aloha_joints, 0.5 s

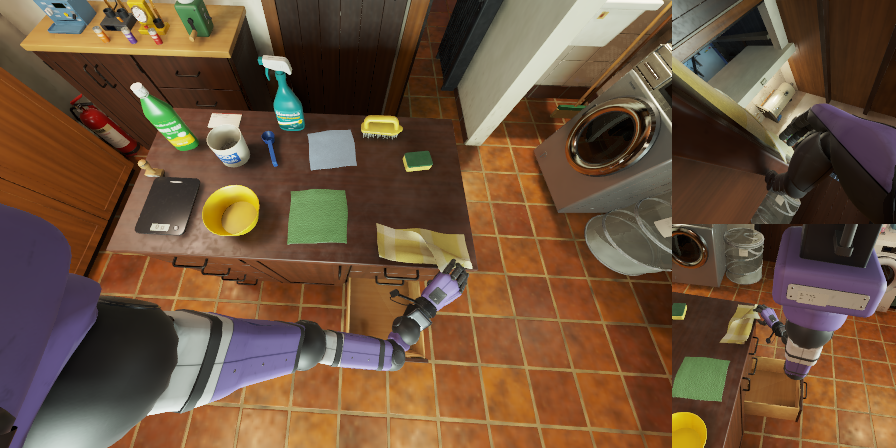R joints 7 15 55 -58 16 -17, 542 200 598, 57 63 -53, 36 40 85, 48, tips 15 15 122, 21 78 123, 4 78 123, -13 79 120, -28 81 107. Torso joints 422. Base. Camera 197 56 1308, -2 36 -93, 100 6 0
[0.126, 0.256, 0.969, -1.016, 0.275, -0.296, 0.52, 0.015, 0.015, 0.122, 0.021, 0.078, 0.123, 0.004, 0.078, 0.123, -0.013, 0.079, 0.120, -0.028, 0.081, 0.107, 0.422, 0.000, 0.000, 0.000]

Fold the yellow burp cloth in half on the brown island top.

[0.121, 0.220, 1.090, -0.992, 0.229, -0.220, 0.50, 0.015, 0.017, 0.122, 0.021, 0.078, 0.123, 0.004, 0.078, 0.123, -0.013, 0.078, 0.120, -0.027, 0.080, 0.106, 0.422, 0.000, 0.000, 0.000]
